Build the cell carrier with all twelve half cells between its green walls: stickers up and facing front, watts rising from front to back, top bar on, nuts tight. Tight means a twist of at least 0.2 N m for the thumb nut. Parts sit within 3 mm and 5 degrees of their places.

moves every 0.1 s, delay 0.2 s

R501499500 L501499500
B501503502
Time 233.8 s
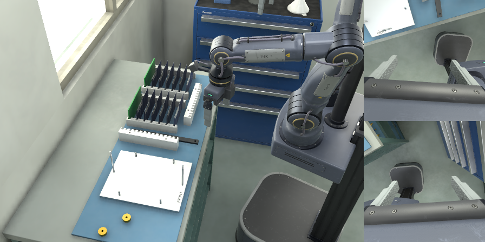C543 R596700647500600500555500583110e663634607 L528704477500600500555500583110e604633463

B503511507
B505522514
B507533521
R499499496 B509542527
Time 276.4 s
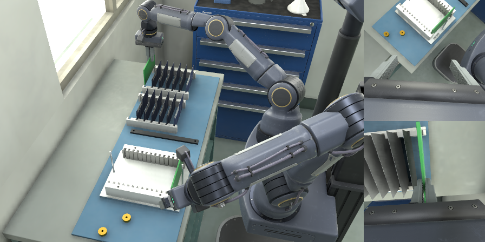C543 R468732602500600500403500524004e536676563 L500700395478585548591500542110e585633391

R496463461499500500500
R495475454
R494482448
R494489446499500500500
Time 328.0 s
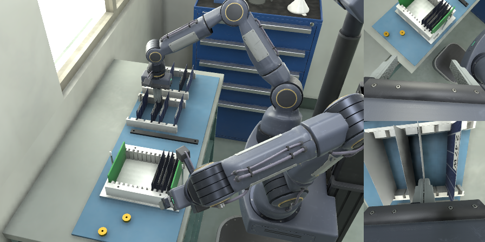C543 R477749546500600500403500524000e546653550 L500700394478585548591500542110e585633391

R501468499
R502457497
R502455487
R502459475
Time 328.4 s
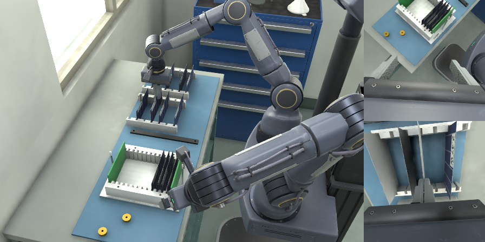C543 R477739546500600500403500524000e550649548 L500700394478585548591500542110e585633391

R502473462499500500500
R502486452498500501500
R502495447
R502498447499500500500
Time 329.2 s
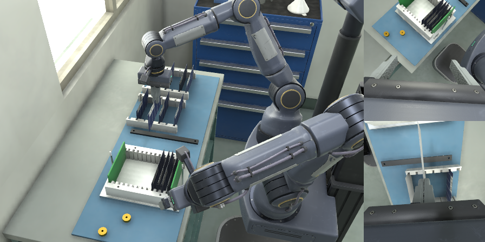C543 R478724510499600497403500524000e549644535 L500700394478585548591500542110e585633391

R503500448498500500500
R502500448498500500500
R503502448
R503504448498500501500
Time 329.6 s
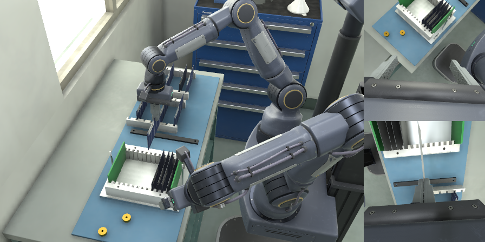C543 R478725488499600495403500524000e544645526 L500700394478585548591500542110e585633391

R503507454
R502510462
R502512477499500500500
R501512492
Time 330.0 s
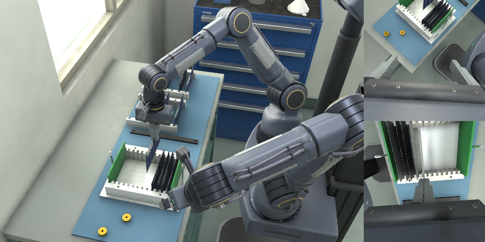C543 R479727466498600493403500524000e539648515 L500700394478585548591500542110e585633391

R501507500
R501502501
hold
hold
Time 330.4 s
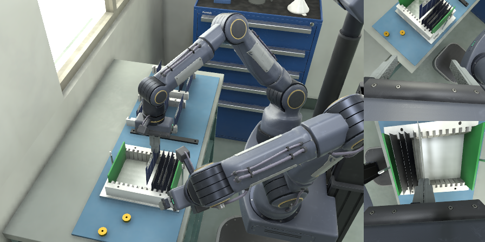C543 R478731462498600492403500524000e538649514 L500700394478585549591500542110e585633391

R501502501
R501505502
R501507502
R502508501
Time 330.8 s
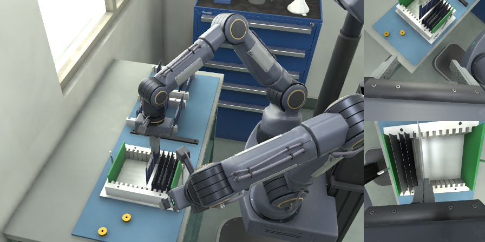C543 R478733462498600492403500524000e537649514 L500700394478585549591500542110e585633391

R502508502
R502507503
R501508502501499500500
R501510499503499500500
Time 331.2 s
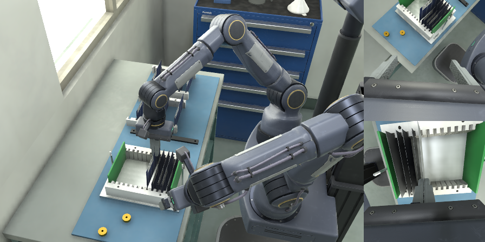C543 R479736463498600492403500524000e536650514 L500700394478585549591500542110e585633391

R501514498505500500500
R500516498505500499500
R500516498503500499500
R501514500
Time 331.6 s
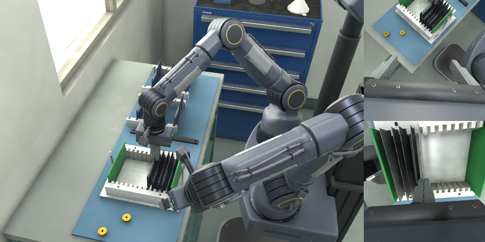C543 R478742462499600498403500523000e534653510 L500700394478585549591500542110e585633391

R502507501
hold
hold
R501499501500500500510
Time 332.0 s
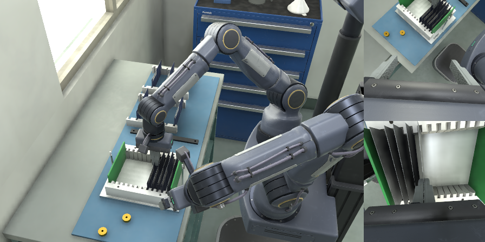C543 R479746462500600499403500523000e532654509 L500700394478585549591500542110e585633391

R501500501500500500508
hold
hold
hold
hold
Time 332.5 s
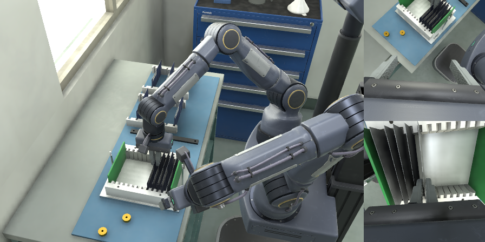C543 R478746462500600499403500523006e532654509 L500700394478585549591500542110e585633391

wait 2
R501490501
R501480501
R501466501
R502458504500500500514
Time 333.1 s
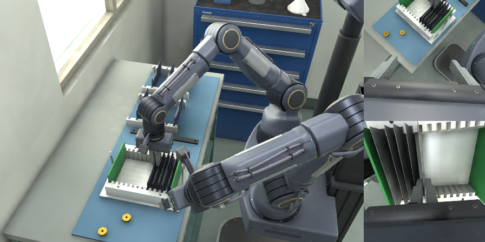C543 R478744462500600499403500523006e534653509 L500700394478585549591500542110e585633391

R506466517
R509479531
R511491544
R513496552
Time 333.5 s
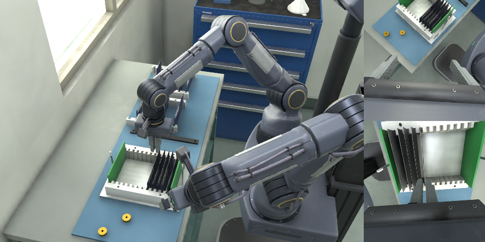C543 R480729466500600499403500523007e540647515 L500700394478585549591500542110e585633391

R514499555
R514500554
R514500555501500500500
R514499555
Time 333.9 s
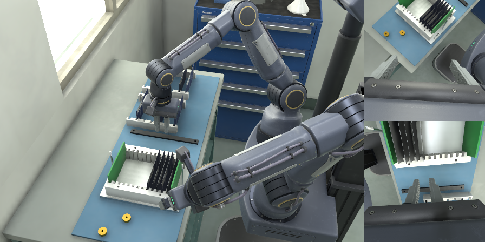C543 R485728488500600499403500523020e550642529 L500700394478585549591500542110e585633391

R514499555
R514499555
R514500554
R513500554
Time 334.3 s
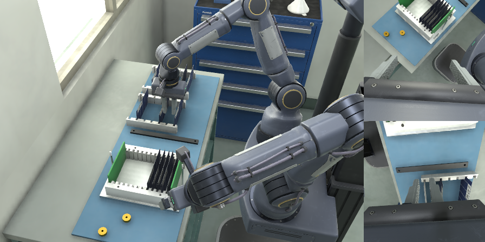C543 R491728512500600500403500523020e561639539 L500700394478585549591500542110e585633391

R513499553
R514499553
R514499554
R514500554
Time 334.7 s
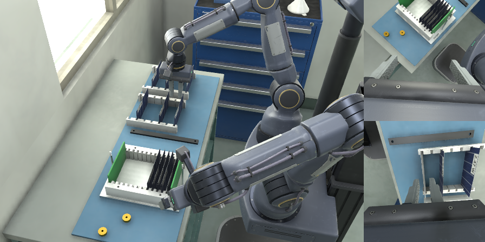C543 R497728535500600499403500523020e570638546 L500700394478585549591500542110e585633391

R514500554
R513499553
R514499553
R514499554
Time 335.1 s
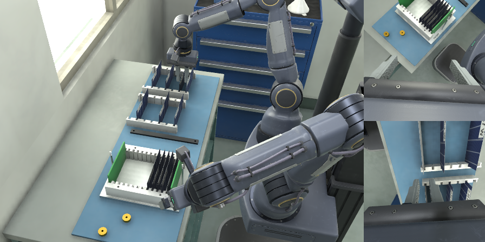C543 R503728558500600499403500523020e575639550 L500700395478585549591500542110e585633391

R513499553
R513501551
R511511540
R507522527
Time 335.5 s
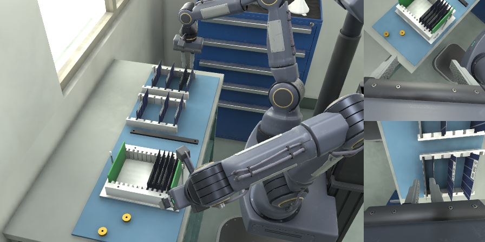C543 R509728582500600499403500523020e576641554 L500700395478585549591500542110e585633391

R504536515
R502544505
R501538500
R501524499
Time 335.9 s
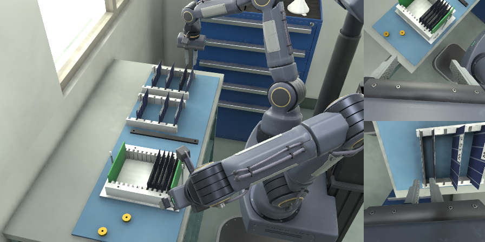C543 R512740592500600499403500523020e571645559 L500700395478585548591500542110e585633391

R501511499
R501503499
hold
R501499499500500500480
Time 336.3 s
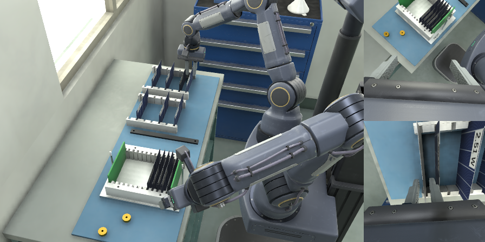C543 R512749592500600500403500523020e569647561 L500700395478585548591500542110e585633391

hold
hold
R501499500
hold
hold
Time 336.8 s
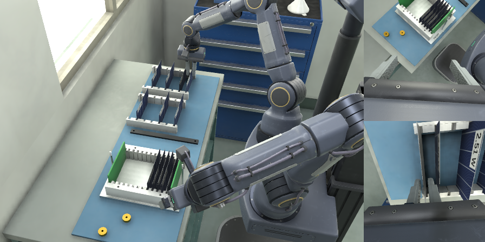C543 R512749592500600500403500523001e569647561 L500700395478585548591500542110e585633391

hold
hold
R501490500
R501480500
R501464499
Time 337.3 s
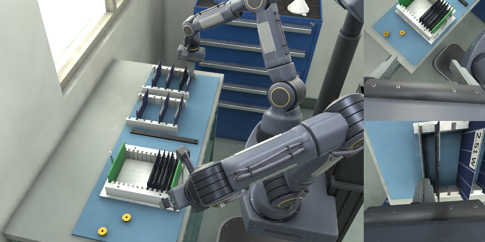C543 R512749592500600499403500523000e569647561 L500700395478585548591500542110e585633391

R500453497
R499448491
R496452481
R492466467
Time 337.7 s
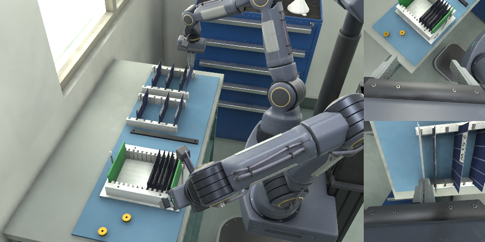C543 R511732592500600500403500523000e575642556 L500700395478585548591500542110e585633391

R488479454499501500500
R487490447
R487497447499500500500
R486500445
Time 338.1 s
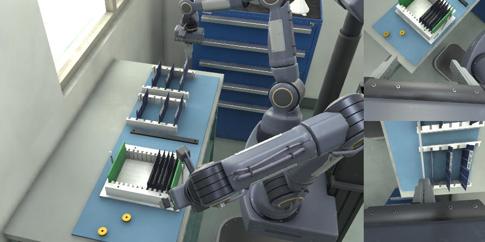C543 R507719576500600499403500524000e578638551 L500700395478585548591500542110e585633391

R487500445499500500500
R486500444498500500500
R486500446
R487499447
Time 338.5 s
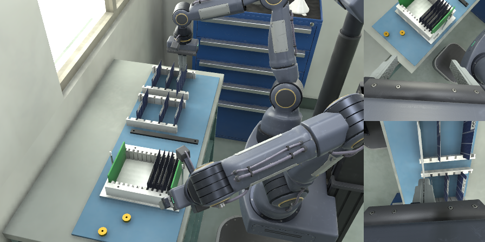C543 R500719552500600498403500524000e574638547 L500700395478585548591500542110e585633391

R487499447499500501500
R486499445498500501500
R486499445
R486499445
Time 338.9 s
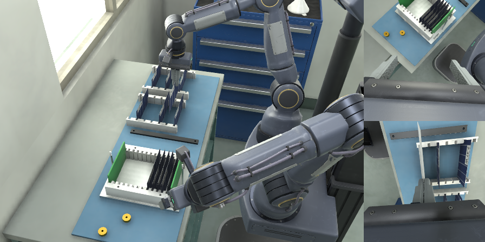C543 R494719529499600497403500524000e567638543 L500700394478585548591500542110e585633391

R487500447499500501500
R487500446498500501500
R487499447
R487499446
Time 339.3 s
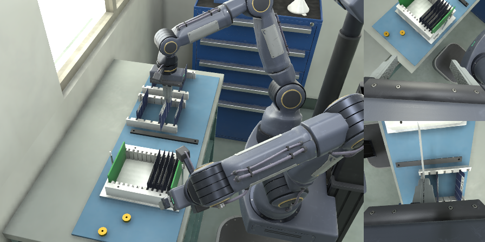C543 R487719505499600495403500524000e556640536 L500700394478585548591500542110e585633391

R487499446499500500500
R487501447498500501500
R487504449
R489514456
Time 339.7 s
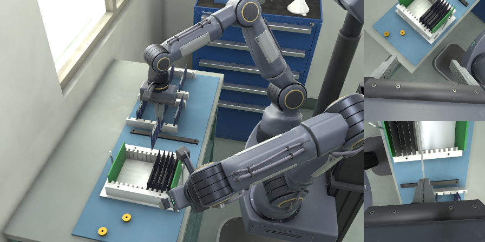C543 R480719482499600494403500524000e545644524 L500700394478585548591500542110e585633391

R492525464499499500500
R496526480
R499521493
R501510501
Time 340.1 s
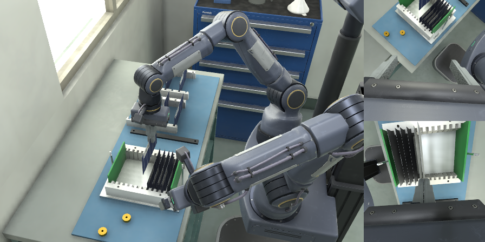C543 R475727464499600493403501523000e536650514 L500700394478585548591500542110e585633391

R501503502
hold
hold
R501503500
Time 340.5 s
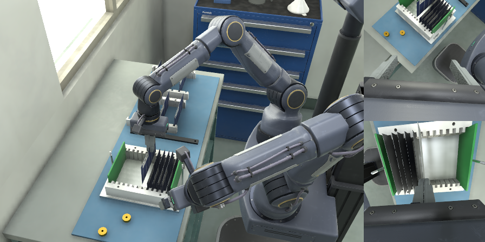C543 R475731463499600493403500523000e535651514 L500700394478585549591500542110e585633391

R501507500
R501508500
R501507501
R502507502
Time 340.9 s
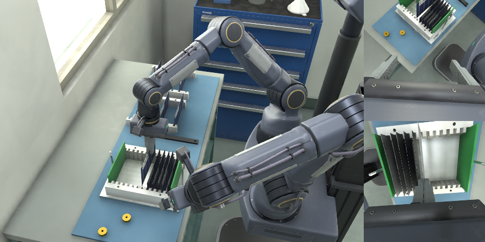C543 R474734463499600492403500523000e535652513 L500700394478585549591500542110e585633391

R502507503
R501508502501500500500
R501510501502500500500
R500514498504500500500
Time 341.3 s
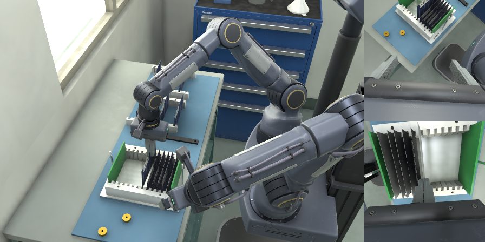C543 R475737463499600493403500523000e534653513 L500700394478585549591500542110e585633391

R500517497506500499500
R501516498
R501513500
R501508501
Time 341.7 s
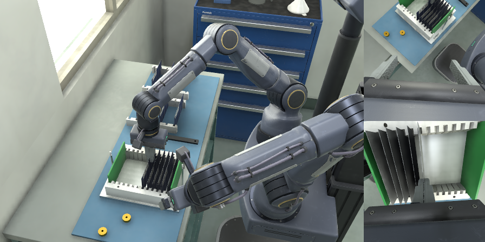C543 R474744462500600499403500523000e531656509 L500700394478585549591500542110e585633391

hold
hold
hold
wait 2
R502500502
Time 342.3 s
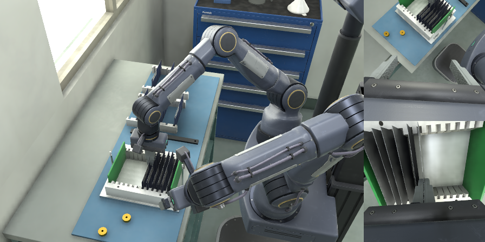C543 R474746462500600499403500523000e530657508 L500700394478585549591500542110e585633391

hold
hold
hold
R501500501500500500510
R501500501500500500508
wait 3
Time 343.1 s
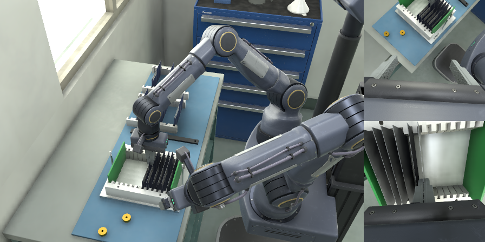C543 R474746462500600499403500523000e530656509 L500700394478585549591500542110e585633391

hold
hold
hold
hold
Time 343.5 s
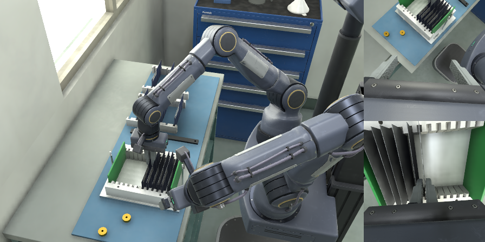C543 R474747463500600499403500523006e530657509 L500700394478585549591500542110e585633391

R501490501
R501479501
R501465500
R501456503500500500514
R502461513
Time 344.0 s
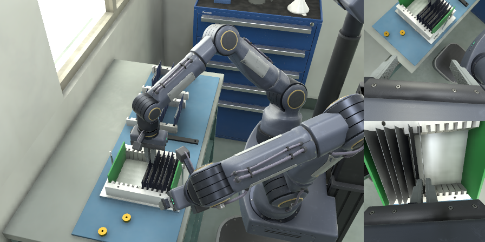C543 R474741463500600499403500523006e533654509 L500700394478585549591500542110e585633391

R501472526
R501486541
R501496551
R500499557
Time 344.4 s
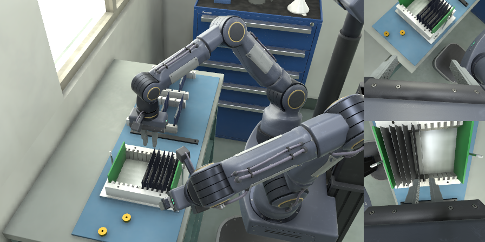C543 R474726470500600499403500523020e538649516 L500700394478585549591500542110e585633391

R500499557
R501499557
R501499556
R500500557
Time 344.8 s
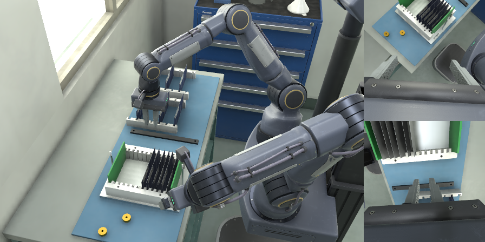C543 R475726494500600499403500523020e544646529 L500700394478585549591500542110e585633391

R500500557
R501500557
R501499555
R500499557
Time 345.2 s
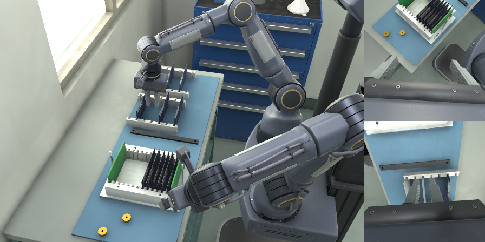C543 R475726519500600499403500523020e549646539 L500700394478585549591500542110e585633391

R500499557
R501500556
R501499555501500500500
R500499556
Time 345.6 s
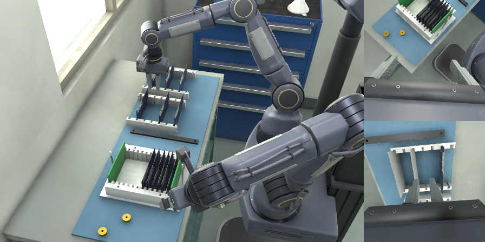C543 R475726543500600499403500523020e551648547 L500700394478585549591500542110e585633391

R500500556
R500500557
R500500557
R501500556
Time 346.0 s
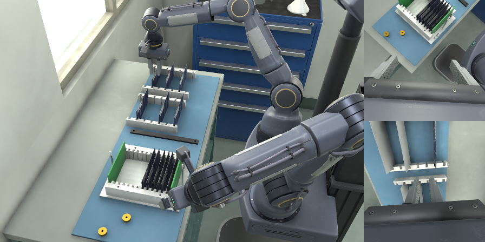C543 R475726567500600499403500523020e550653555 L500700394478585549591500542110e585633391

R501503553
R500515549
R500528542
R501541527
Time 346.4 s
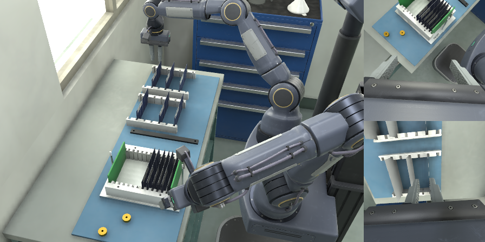C543 R475727591500600499403500523020e546662562 L500700395478585548591500542110e585633391

R501545511
R501537502
R500524500
R500511499
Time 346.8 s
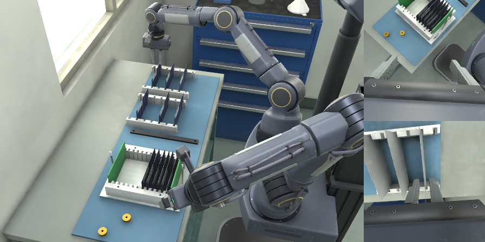C543 R475745601500600499403500523020e544671567 L500700395478585548591500542110e585633391

hold
R501499499
R501499499500500500480
hold
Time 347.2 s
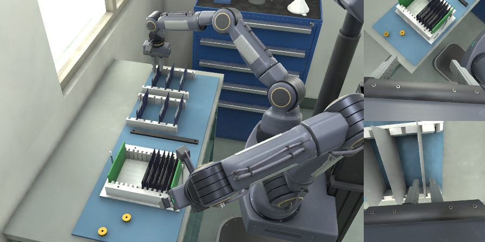C543 R475749601500600500403500523020e543671567 L500700395478585548591500542110e585633391

hold
R501499500
hold
hold
hold
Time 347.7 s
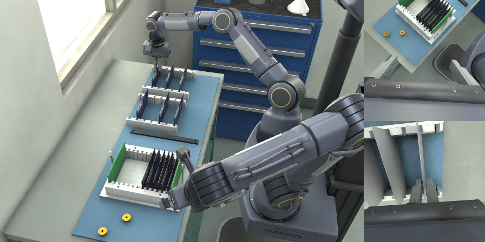C543 R475749601500600500403500523000e543671567 L500700395478585548591500542110e585633391

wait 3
R500499498
hold
R501499499
hold
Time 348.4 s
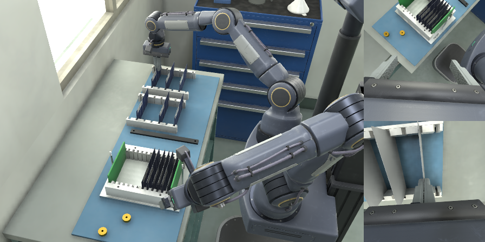C543 R475749601500600500403500523000e543671567 L500700395478585548591500542110e585633391

hold
R501491500
R501480499
R501466498
R501455495
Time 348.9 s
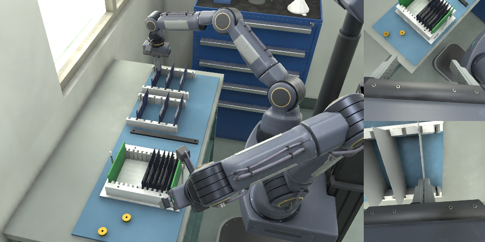C543 R475747601500600500403500523000e544670566 L500700395478585548591500542110e585633391

R501453484
R500460470
R500474457
R500488448499500500500
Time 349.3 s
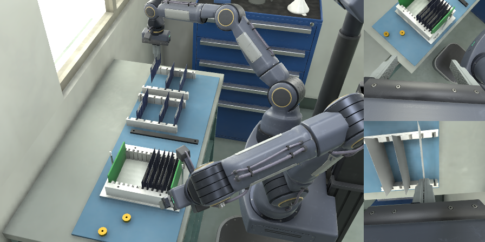C543 R475729597500600500403500523000e546662562 L500700395478585548591500542110e585633391

R500496446
R500498445499500500500
R501499445498500500500
R501499445
